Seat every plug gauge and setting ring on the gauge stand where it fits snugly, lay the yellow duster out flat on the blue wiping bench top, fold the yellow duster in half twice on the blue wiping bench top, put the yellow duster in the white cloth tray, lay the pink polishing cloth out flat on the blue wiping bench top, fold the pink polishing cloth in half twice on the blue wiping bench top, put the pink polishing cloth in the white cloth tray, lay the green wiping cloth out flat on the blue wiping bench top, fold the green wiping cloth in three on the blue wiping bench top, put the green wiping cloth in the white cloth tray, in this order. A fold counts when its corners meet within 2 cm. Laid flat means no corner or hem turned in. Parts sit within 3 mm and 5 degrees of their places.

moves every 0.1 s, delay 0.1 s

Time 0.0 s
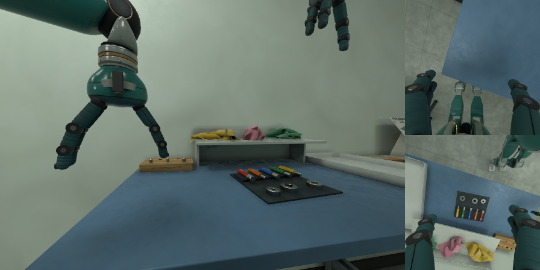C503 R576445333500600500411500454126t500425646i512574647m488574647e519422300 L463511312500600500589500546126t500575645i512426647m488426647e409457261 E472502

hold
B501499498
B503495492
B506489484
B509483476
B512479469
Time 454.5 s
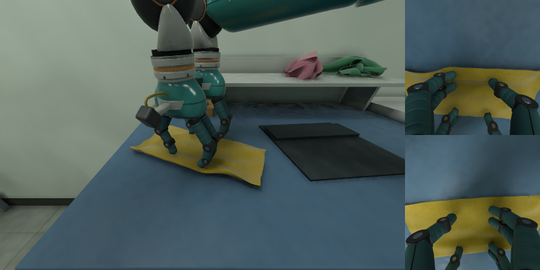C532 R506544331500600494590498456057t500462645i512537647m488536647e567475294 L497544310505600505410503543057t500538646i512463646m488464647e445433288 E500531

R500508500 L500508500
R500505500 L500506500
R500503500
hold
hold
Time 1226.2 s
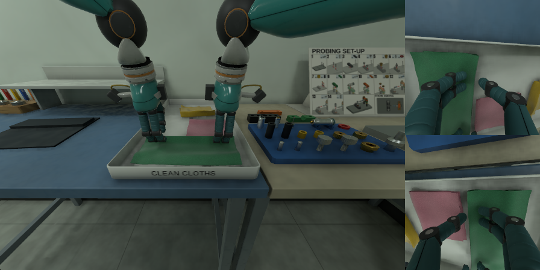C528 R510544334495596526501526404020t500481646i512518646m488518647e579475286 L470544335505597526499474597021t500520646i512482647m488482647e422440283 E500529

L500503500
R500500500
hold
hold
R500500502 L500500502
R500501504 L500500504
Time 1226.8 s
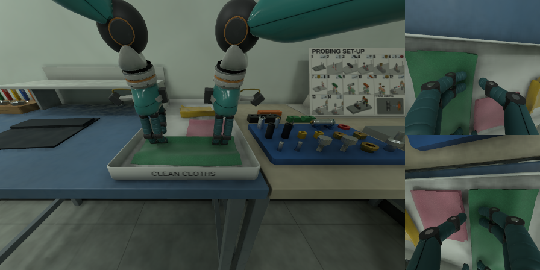C528 R510545334495596528501528404020t500481646i512518646m488518647e579475286 L470545335505596527499473596021t500520646i512482647m488482647e422441284 E500529

R500501504 L501501505
R500501504 L500501505
R500500504 L500501505
R500500504 L499501504
R500500505 L499501504
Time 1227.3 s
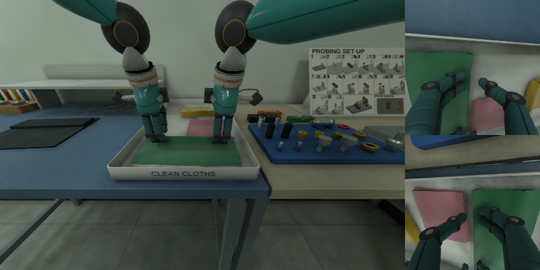C528 R510545336495596527501527404020t500481646i512518646m488518647e579476287 L470545338505596527499473596021t500520646i512482647m488482647e422442284 E500529

R500501505 L500501505
R500501504 L501501505
R500501503 L501501504
R500501502 L500500503
hold
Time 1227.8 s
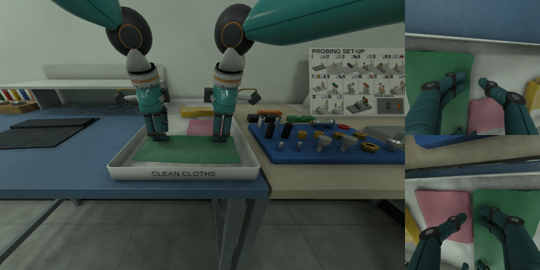C528 R510546338495596527501528404020t500481646i512518646m488518647e577476287 L470546340505596527499473596021t500520646i512482647m488482647e423444285 E500529

R500500500
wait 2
R502498500 L499498500
R503495499 L497496500
R504494498 L495495499
R506495498 L494495498
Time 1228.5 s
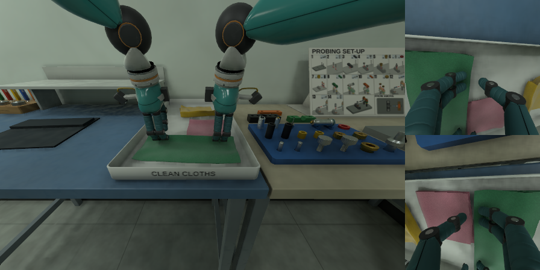C528 R510545338495596528501528404020t500481646i512518646m488518647e578475287 L470545340505596527499473596021t500520646i512482647m488482647e422444284 E500529

R507497497 L493497498
R507499497 L492498498
R508501498 L492500498
R508502498 L492501498
R506503499 L494503499
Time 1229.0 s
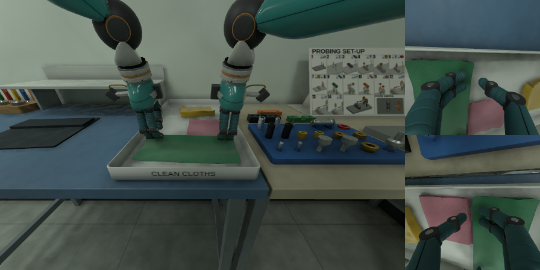C528 R514543337495596528501528404020t500481646i512518646m488518647e583475286 L465543339505596527499473596021t500520646i512482647m488482647e418442283 E500529

R504504500 L496505500
R502504501
hold
R500500500
L500500500
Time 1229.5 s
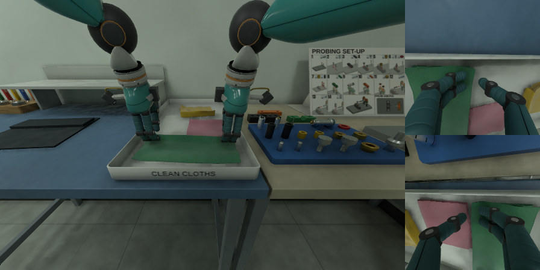C528 R516545337495596527501528404020t500481646i512518646m488518647e583475285 L464545339505596527499473596021t500520646i512482647m488482647e417443283 E500529

hold
R500500501 L500501502
R500500502 L500501503
R499501503 L500501503
R499501503 L500501503
R500501503 L500501504
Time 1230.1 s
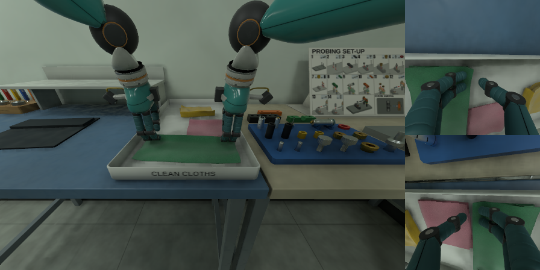C528 R516545338495596527501528404020t500481646i512518646m488518647e583475285 L464545340505596527499473596021t500520646i512482647m488482647e418444283 E500529

R500502503 L500501504
R500502504 L499501503
R500502503 L499501503
R500501503 L500501503
R500501503 L501501502
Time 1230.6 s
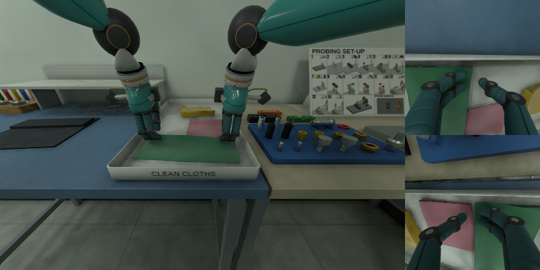C528 R516546339495596527501528404020t500481646i512518646m488518647e582476286 L464546342505596527499473596021t500520646i512482647m488482647e418445284 E500529

R500501504 L500501503
R500501503 L500501504
R500500502
R500500501i500500501
hold
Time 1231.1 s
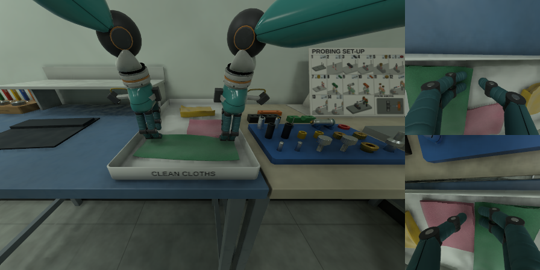C528 R516546341495596527501527404020t500481646i512518646m488518647e581476286 L464546343505596527499473596020t500520646i512482647m488482647e418446284 E500529

hold
L500498499
L500494498499500500500
L500491498498500500500
L500490497497500500500e499494498
L500490496496500500500
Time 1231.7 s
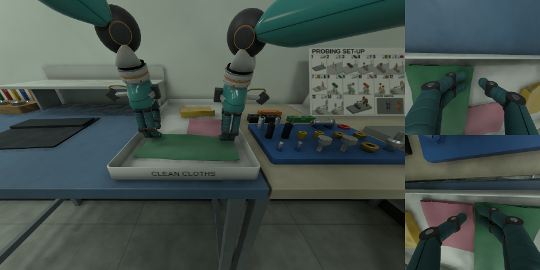C528 R516546341495596527501527404020t500481646i512518647m488518647e581476286 L464544342505596526499474597020t500520646i512482647m488482647e418445284 E500529

L500490496495500500500
L500492497495500500500
L500494497496500500500
hold
Ri500501500 L500499500499500500500
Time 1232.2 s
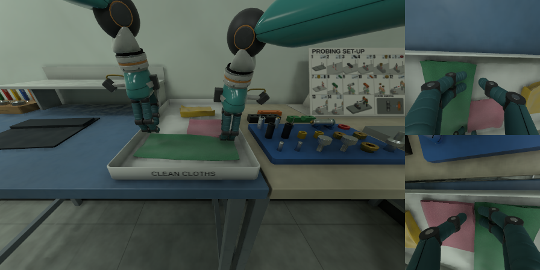C528 R516546341495596527501528404020t500481646i512518647m488518647e581476286 L464539340505598518499482598020t500520646i512482647m488482647e417444283 E500529

hold
hold
L500500497498500500500t500503500i500496500m500496500
L499500493496500501500t500512500i500488500m500488500
L499500491494500501500t500520500i500480500m500480500
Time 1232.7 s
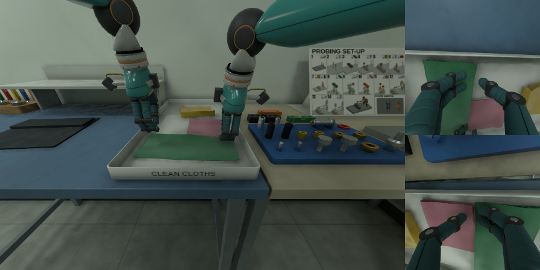C528 R516546341495596527501528404020t500481646i512518647m488518647e581476286 L464539340505599516499484599022t500520646i512481647m488481647e417444283 E500529

L500500490494500501500t500525500i500475500m500475500
L500501489494500501500t500527500i500473500m500473500
L500502489494500500500t500527499i500472499m500472499
L500504490495500500500t500521499i500478499m500478499e501501501
L500506491496500500500t500513499
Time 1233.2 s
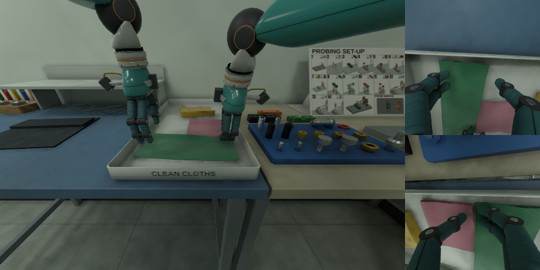C528 R516546341495596527501528404020t500481646i512518647m488518647e581476286 L464539334504600506499494600091t500555646i512447647m488447647e416445283 E500529

Ri500501500 L500509493497500500500
L500510495497500500500
L500510497
L500508498
hold
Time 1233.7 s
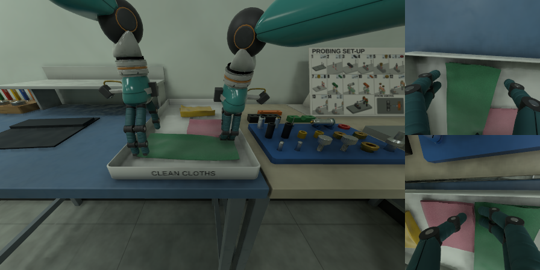C528 R516546341495596527501528404020t500481646i512518646m488518647e581476286 L464544330503600500499500600116t500568645i512434647m488434647e417447284 E500529

L500501500
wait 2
L500501500
L500502499
L500504499
L501504499
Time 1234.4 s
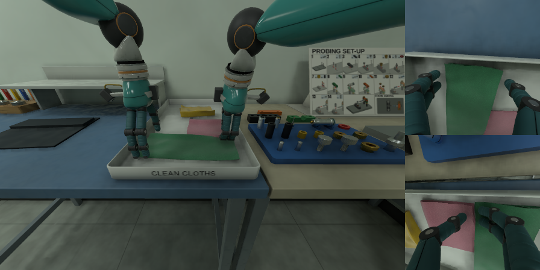C528 R516546341495596527501528404020t500481646i512518646m488518647e581476286 L464545330503600500499500600117t500568645i512434647m488434647e417448284 E500529

L501504499
L500503499
L499503499
L500503500
hold
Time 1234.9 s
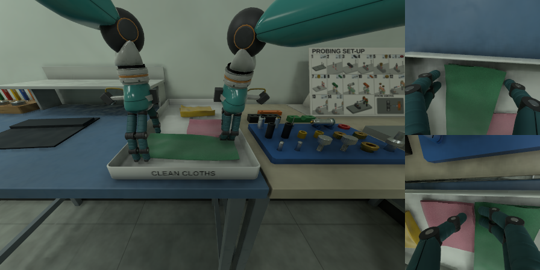C528 R516546341495596527501528404020t500481646i512518646m488518647e581476286 L464547329503600500499500600117t500568645i512434647m488434647e417449284 E500529

Ri500500501
hold
hold
Li500506501m500506501
hold
Ri500501500 Li500506501m500506501
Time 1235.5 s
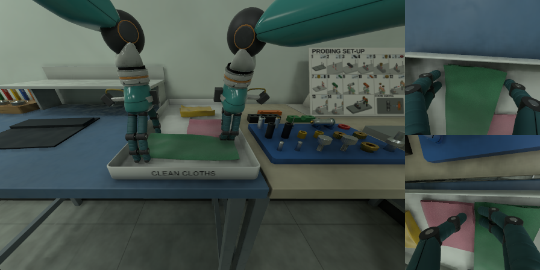C528 R516546341495596527501528404020t500481646i512518647m488518647e581476286 L464547329503600500499500600113t500568645i512438647m488438647e417449285 E500529

Li500505500m500505500
Li500504500m500504500
Ri500501500 Li500504500m500504500
Li500504499m500504499
hold
Ri500501500 Li500503499m500503499
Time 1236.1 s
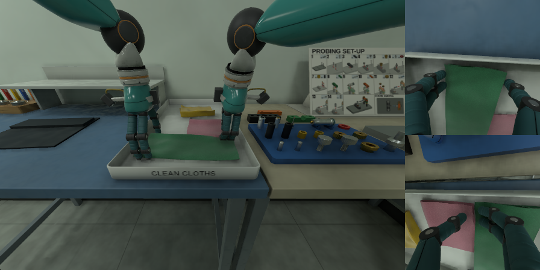C528 R516546341495596527501528404020t500481646i512518647m488518647e581476286 L464547329503600500499500600105t500568645i512446647m488446647e417449285 E500529

hold
Li500501500m500501500
hold
R500500500
R500497500 L499498500
R500494499 L499495500
R500490499 L499491499e501492498
R500489499499500500500i500499500 L500489499
R499488499 L501488499
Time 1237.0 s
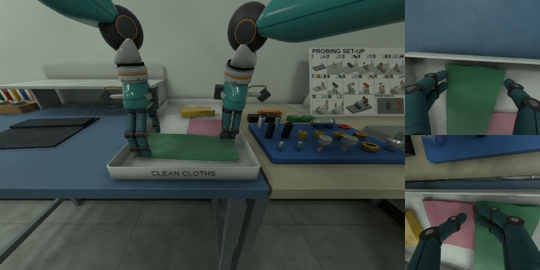C528 R516544340495596527501527404021t500481646i512519647m488518647e582475286 L463545329503600500499500600103t500568645i512448646m488447646e417448284 E500529

R499490498498500500500 L501489499500500500500
R499489498498500500500 L500488499
R501490498498500500500 L500489499501500500500
R501493497497500500500 L500491499
R500494498 L500492500
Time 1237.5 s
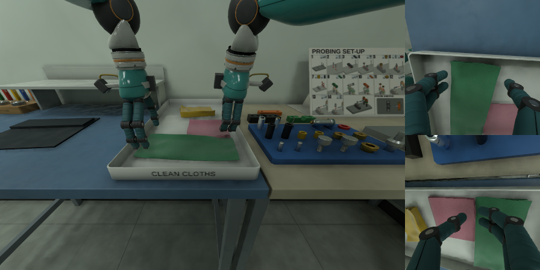C528 R516538339495597524501525403020t500481646i512518646m488518647e582472286 L464539329503600501499499600103t500568645i512448646m488447646e416444282 E500529

R500496499
hold
hold
L500500500
R500499500t500496500i500504500m500504500 Lt500493500i500494500m500495500
R500497498499500500500t500488500i500513500m500512500 L499497499501500500500t500491500
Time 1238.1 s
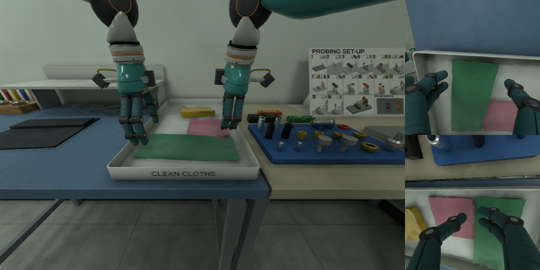C528 R516536339495597523501523403020t500481646i512518647m488518647e582471286 L464537329503600501499499600103t500568645i512447646m488447646e415443282 E500529

R500494495498500500500t500480500i500521500m500520500 L499494499t500493500
R501491491497500500500t500475500i500526500m500525500 L499491498502500500500m500498500
R501489489496500500500t500473500i500527500m500527500 L499490498
R501489489496500500500t500478500i500522500m500522500 L498489498502500500500e498488495
R500489489496500500500m500514499 L498489497502500500500
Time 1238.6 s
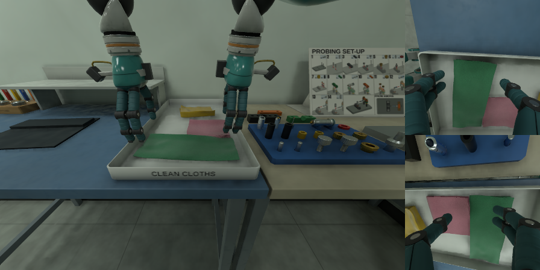C528 R516532335494598518501518402082t500450646i512549647m488549648e583469286 L463533328504600504499496600100t500559646i512442646m488442647e414440280 E500529

R501489489496500500500m500506499 L499489496502500500500
R501489488496500500500 L498490495
R501490488496500499500 L497490495502500500500
R500491487496500500500 L497490495
R500493489497500500500e503493499 L498491496501500500500
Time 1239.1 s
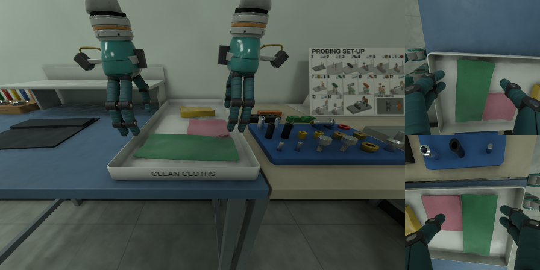C528 R516526327495599511501511401100t500441646i512558647m488558647e585466285 L462527326504600508500492600100t500559646i512442646m488442647e411434277 E500529

R501496492498500500500 L499493497501500500500
R501498496
R500499499
hold
hold
R501497496t500496500i500504500m500504500 L500496496t500504500i500496500m500496500
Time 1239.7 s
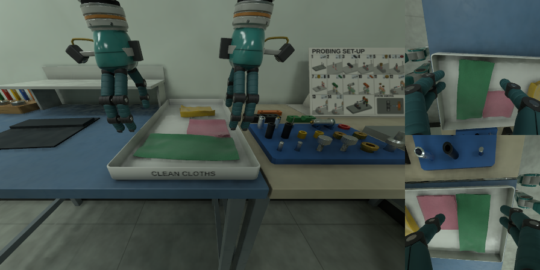C528 R517524325495599509501509400100t500441646i512558647m488558647e586464285 L461525325504600509499491600100t500559646i512442646m488442647e410432276 E500529

R503494492501500500500t500488500i500512500m500512500 L500493491501500500500t500512500i500488500m500487500
R507490486502500500500t500486500i500515500m500515500 L499489486503500500500t500514500i500486500m500485500
R509488480503500500500 L497487481503500500500i500489500m500489500e492484487
R509487477503500500500t500495500m500505500 L495486479503500500500t500505500m500495500
R509487477503500500500t500498500 L495487477502500500500
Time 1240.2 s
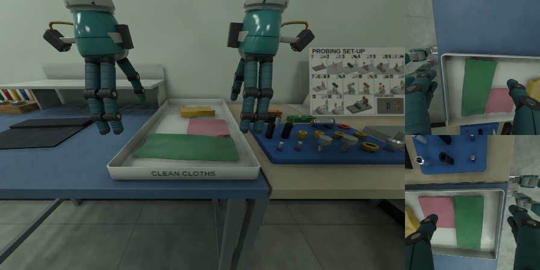C528 R520519317495599513501513401126t500426646i512574647m488574647e593461282 L460519317504599513500487599126t500574646i512426646m488426647e405426270 E500529

R509488477502500500500 L495488476502500500500
R509488477502500500500 L496488476502500500500
R509489476502500500500 L497489475503500500500e491488484
R509490475502500500500 L496489475503500501500
R509490475502500500500 L496490476502500501500
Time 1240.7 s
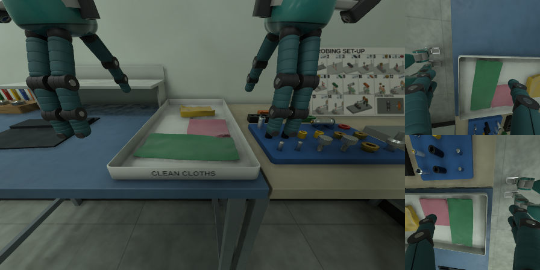C528 R525513304494598518501518402126t500425646i512574647m488574647e601456277 L458513304503598518500482598126t500575646i512426647m488426647e399419261 E500529

R508490477502500500500 L496491478502500500500
R506493482 L498493483
R504496488501500499500 L499495489
R502498495 L500498495500500500500e500495496
R501499499500500500500e501496498
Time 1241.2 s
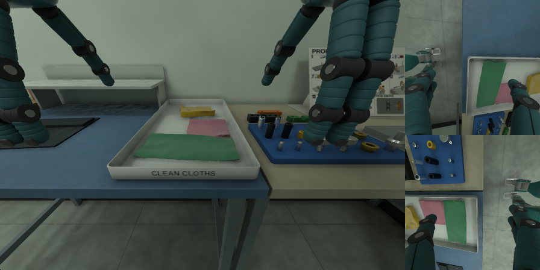C528 R528510296495598521501521402126t500425646i512574647m488574647e605454274 L457510296503598521500479598126t500575646i512426647m488426647e395418256 E500529

hold
hold
hold
hold
L500499500
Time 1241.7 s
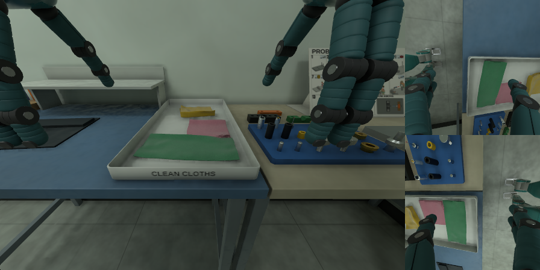C528 R528510296495598521501521402126t500425646i512574647m488574647e605453273 L457510296503598520500480598126t500575646i512426647m488426647e396416256 E500529

hold
hold
hold
hold
hold
hold
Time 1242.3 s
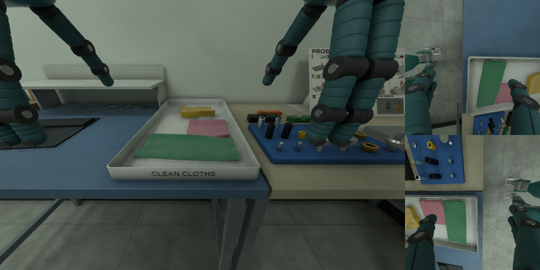C528 R528510296495598521501521402126t500425646i512574647m488574647e605453273 L457510296503598521500479598126t500575646i512426647m488426647e396416255 E500529

hold
hold
hold
hold
hold
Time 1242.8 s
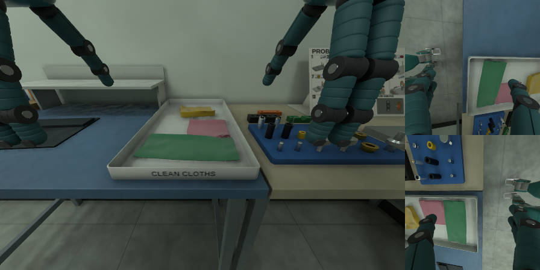C528 R528510296495598521501521402126t500425646i512574647m488574647e605453273 L457510296503598521500479598126t500575646i512426647m488426647e396416255 E500529

done
